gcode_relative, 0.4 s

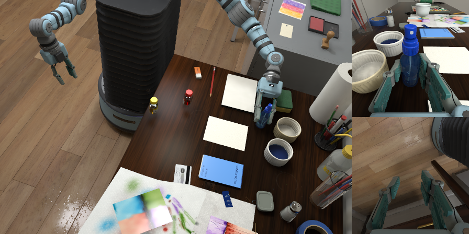R 504 -126 719, 0 26 -97, -91 39 10, 44. L 465 664 798, 92 8 -39, 9 -100 0, 33. Camera 1280 483 1712, -60 -11 -79, -31 95 11

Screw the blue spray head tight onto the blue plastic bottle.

T2 G91 G1 X-0.4 Y1.1 Z8.0 A0.0 B0.0 C0.0 S0.0
